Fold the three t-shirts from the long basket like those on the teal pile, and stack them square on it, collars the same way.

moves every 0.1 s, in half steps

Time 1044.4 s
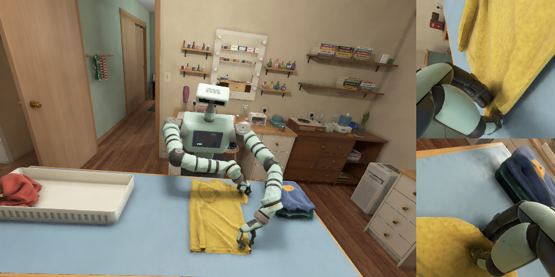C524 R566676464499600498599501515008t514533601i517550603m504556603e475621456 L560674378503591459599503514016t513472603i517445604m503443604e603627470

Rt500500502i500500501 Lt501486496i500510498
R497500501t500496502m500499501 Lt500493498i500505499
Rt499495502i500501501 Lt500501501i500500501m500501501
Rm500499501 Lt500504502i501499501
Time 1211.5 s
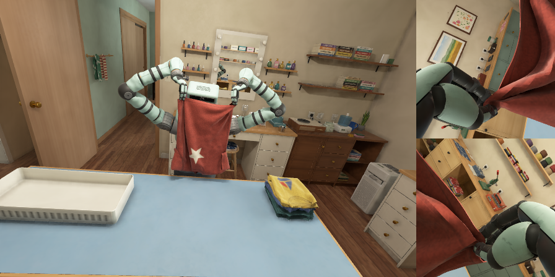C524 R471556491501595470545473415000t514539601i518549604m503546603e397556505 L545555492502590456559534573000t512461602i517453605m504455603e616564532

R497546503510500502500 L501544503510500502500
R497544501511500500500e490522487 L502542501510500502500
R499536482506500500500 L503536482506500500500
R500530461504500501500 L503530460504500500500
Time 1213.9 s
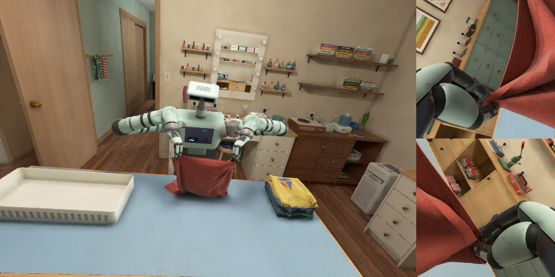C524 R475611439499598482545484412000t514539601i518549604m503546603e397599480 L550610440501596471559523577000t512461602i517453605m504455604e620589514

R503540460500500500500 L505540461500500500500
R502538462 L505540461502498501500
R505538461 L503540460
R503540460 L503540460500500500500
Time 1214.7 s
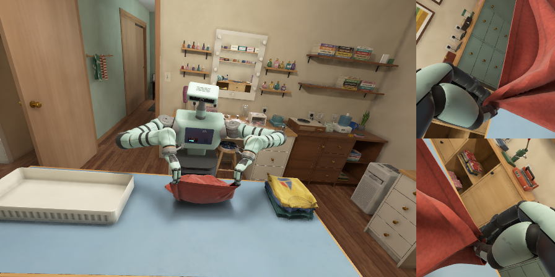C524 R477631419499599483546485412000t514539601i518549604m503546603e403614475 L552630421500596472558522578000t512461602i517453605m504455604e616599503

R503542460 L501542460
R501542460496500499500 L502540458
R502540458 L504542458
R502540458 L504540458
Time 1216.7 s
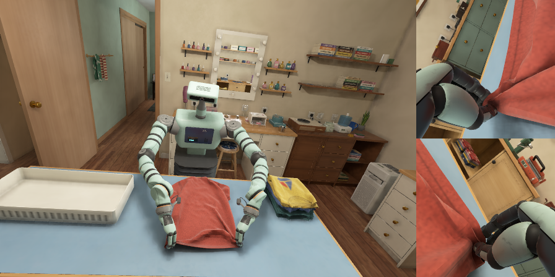C524 R480673378500597476545479413000t514539601i518549604m503546603e432632469 L555672379501595469559525577000t513461602i517453605m504455604e587626483

hold
hold
hold
hold
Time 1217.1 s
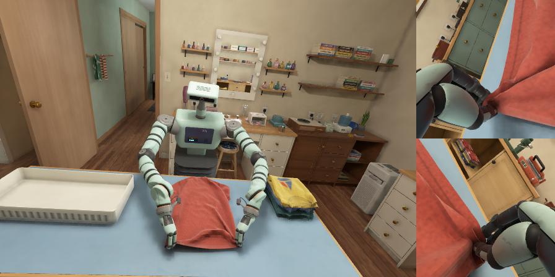C524 R480673378500597476545479413000t514539601i518549604m503546603e432632469 L555672379501595469558525577000t513461602i517453605m504455604e587626483

hold
hold
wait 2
R497500503t501511495i499489496 L501500503t502487494
R496506500t500503499i499493498m501500500 L504506501t501495498i500507498m500501500
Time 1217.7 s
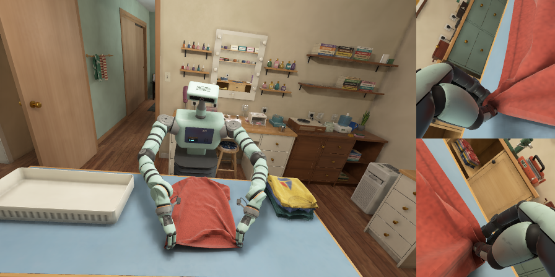C524 R480673377500597476545479413000t514539601i518549604m503546603e432632469 L555672379501595469558525577000t512461602i517453605m504455604e586626483

R496504500t499489502i499504500m500508501 L504504501t501510501i501496500m500492501
R494498500t499488503i499503501m500506502 L504498501t500510502i501497500m500495501
R494494500t499482503i500509501m500511502 L506494502t500516502i501491500m500490501
R495494502t500492502i500504501m500504501 L506494502t500508502i500495501m500497501
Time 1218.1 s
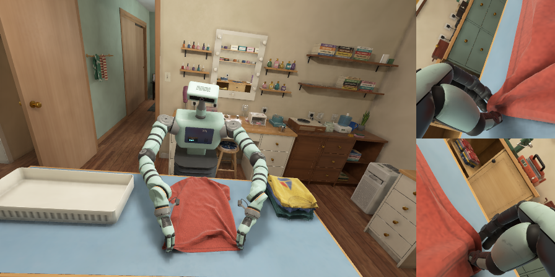C524 R479674376500597476545479413018t513525605i518555605m503555605e433632469 L557673378501595469558525577014t513474604i518447605m504447605e586627482

R493494501t500491500i500507500m500507500 L506496502t500509501i500492501m500493501
R491494501t500499500i500501500m500501500 L506494502t500503500i500498500m500498500
R491490501t500494500i500506500m500506500 L508488501t500507500i500494500m500493500
R490484498t500499500i500501500m500501500 L509484499t500501500i500499500m500499500
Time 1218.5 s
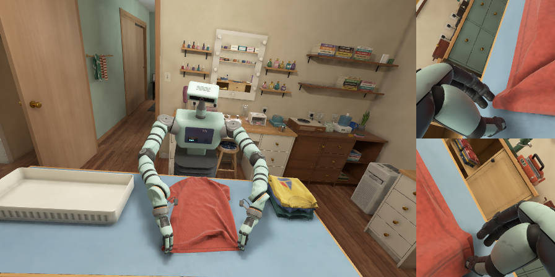C524 R477673375500597476545479413028t513519605i518560606m503560605e433631469 L558672377501595469558525577026t513480605i518441605m503441605e585627482

R486482497t500493500i500506500m500506500 L511482500t500505500i500494500m500494500
R486480498t500491500i500508500m500508500 L513478501t500509500i500491500m500491500
R491470505m500508500 L509470506500500500500i500491500m500491500
R497462512503500499500 L502462512502500501500
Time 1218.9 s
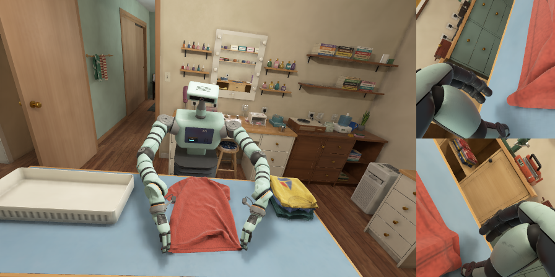C524 R475668375500597476545479413044t513511605i518567606m503568606e431629469 L561667377501595469558524577043t513488605i518433605m503433605e586625482

R498458514 L500458515
R496458516502500501500 L500456517502500501500
R498458516504500501500 L498458514504500500500
R497460514 L499462513
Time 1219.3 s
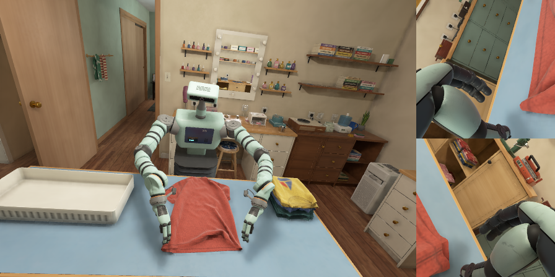C524 R475659377500598478545481413046t513510605i518568606m503569606e428626468 L561658380501596472558523578045t513489605i518432605m503432605e590620483

R499476508503500499500 L498476510502500501500
R500490504
hold
R499496504
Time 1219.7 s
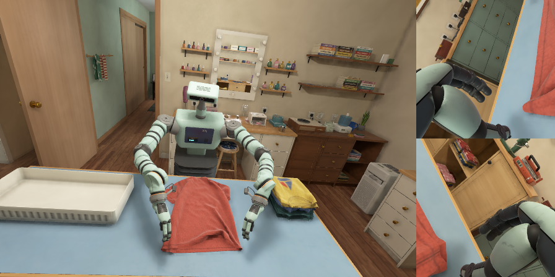C524 R475657378500598479545482413046t513510605i518568606m503569606e427625468 L561657380501596472558522578045t513489605i518432605m503432605e591619483

R498492510 L499490508
R495468533504500501500 L496466531506496502500e520474508
R495442556508502501500t500501500m500499500 L493442555512492503500i500501500m500501500
R496432569511502500500 L492430568514490503500
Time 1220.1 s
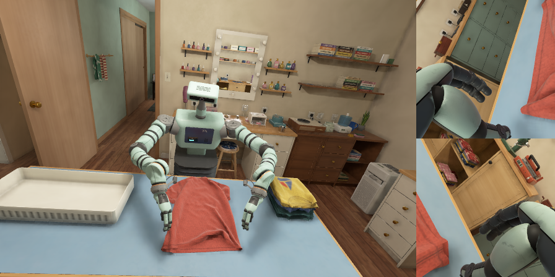C524 R474649386499599483544485412045t513511605i518568606m503568606e422624469 L560649388500597477555519581045t513490605i518432605m503432605e597613486

R495432571513502501500i500499500 L494430569514488503500t500499500
R495432567514502502500e471462503 L493432564514488503500
R495434565515502500500i500500499 L492434563516490504500m500501500
R495434567513502499500t500501500i500499500m500499500 L493432566516490504500i500501500
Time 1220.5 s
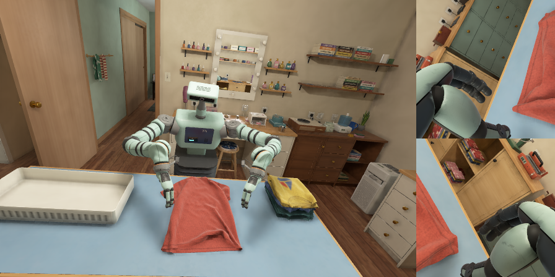C524 R473635401499600492543493410044t513511605i518567605m503568606e413616471 L559635403499599487547512588043t513489605i518432605m503433605e605603492

R494432569513502501500t500500499 L493432566514488502500t500499500
R496438568512502503500t500501500 L493436566514488502500
R498444564512502503500 L492442563513490499500m500501500
R498448564514500503500 L492446563514490497500
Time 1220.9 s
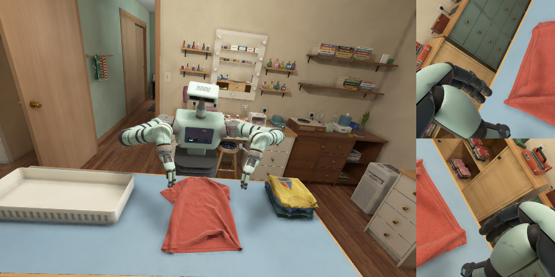C524 R472622415497600500541501409042t513512605i518566606m503567606e408607473 L558622418501600496539503592042t513488605i518433605m503434605e609593497

R496448563513500505500i500499500m500499500 L492446563514490497500t500499500i500501500
R496446563511502504500 L490446563513490499500
R497444566512502503500t500501500 L490446563513488499500
R497446566512502503500 L490446563514488497500
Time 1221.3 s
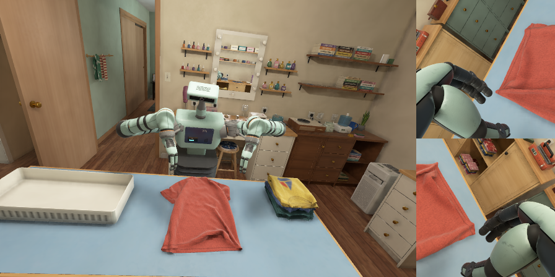C524 R472611430494600508540509409041t513512605i518566606m503566606e405597475 L556612432502600506531494595041t513487605i518434606m503434605e610584502

R498448564511502504500 L490446563514490497500i500501500
R498446564511502504500 L491448561514490497500
R500448565514502503500 L492448563513490499500
R498452570512502503500 L491452570512492498500
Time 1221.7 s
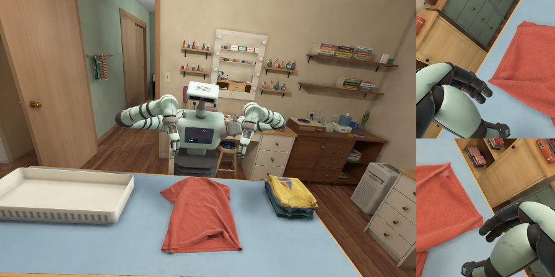C524 R471600444492598516538518409040t513513605i518566606m503566606e403585479 L554601446503599515523485596040t513487605i518435606m503434605e610576507

R496456578509502504500 L491456576510494497500
R496458580507502503500 L489456580509496499500
R496458580507504503500 L489458580509498499500
R496458580509504504500 L490458578510498497500
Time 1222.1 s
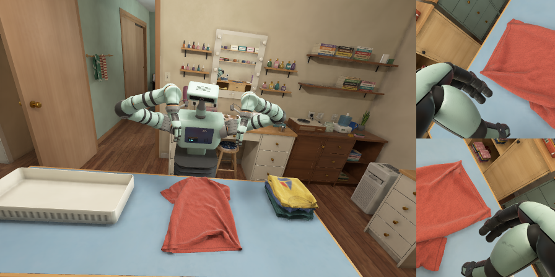C524 R470591461489597521536523410040t513513605i518566606m503566606e400575486 L552592464503598521521479596040t513487605i518435606m503434605e611569514

R494462573510502502500 L492462572510498497500
R497476546 L495476545
hold
L499496502
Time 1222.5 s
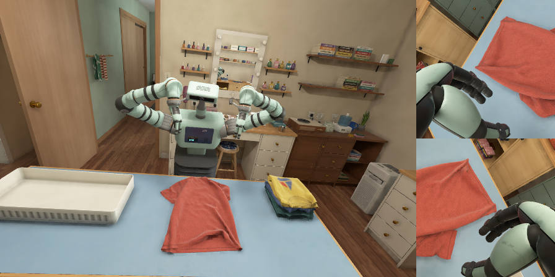C524 R470587469489597524535526410040t513513605i518566606m503566606e399569491 L551589472504597524520476595040t513487605i518435606m503434605e611565518

R500498500
hold
hold
R500496506 L500496504
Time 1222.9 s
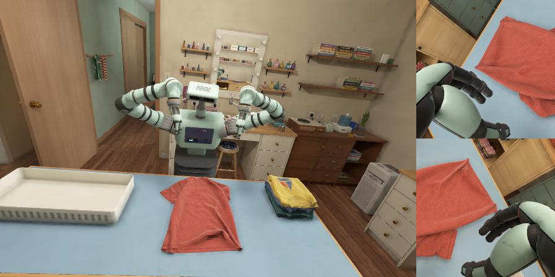C524 R470587469489596524535527410040t513513605i518566606m503566606e399569491 L552588472504597524520475595040t513487605i518435606m503434605e611565518

R500496504 L501496503
hold
hold
hold
hold
